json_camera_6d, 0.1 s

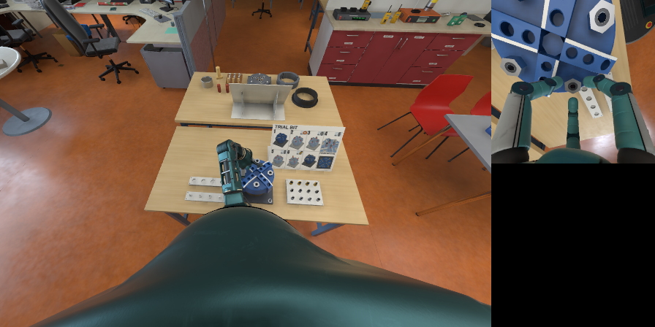R -13 35 867, 0 53 85, -86 44 -27, 39, tips 0 -28 152, 24 14 153, -24 14 153. Camera 961, 0 -53 -85
{"arm": {"position": [-0.013, 0.035, 0.867], "rotation": [0.515, 0.727, -0.454, -0.857, 0.440, -0.269], "gripper": 0.039, "thumb": [0.000, -0.028, 0.152], "index": [0.024, 0.014, 0.153], "middle": [-0.024, 0.014, 0.153]}}

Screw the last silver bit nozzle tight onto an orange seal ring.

{"arm": {"position": [-0.012, 0.034, 0.867], "rotation": [0.656, 0.640, -0.401, -0.755, 0.559, -0.343], "gripper": 0.039, "thumb": [0.000, -0.027, 0.152], "index": [0.024, 0.014, 0.153], "middle": [-0.024, 0.014, 0.152]}}
